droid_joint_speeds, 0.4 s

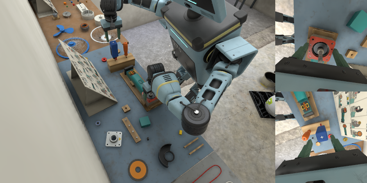R joints 122 51 -79 112 101 -104 -30, 453 -244 256, 0 1 -100, 100 4 0, 62. L joints 110 36 -98 130 -100 84 13, 349 118 77, 0 0 -100, 99 15 0, 82. Torso joints 418. Base. Camera 660 586 861, -25 -54 -81, -92 39 3

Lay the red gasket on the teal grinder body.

[0.00, 0.00, 0.00, 0.00, 0.00, 0.00, 0.00, 0.44, -0.01, 0.00, -0.01, 0.00, -0.02, -0.01, 0.00, 0.28, 0.000, 0.000, 0.000, 0.000]
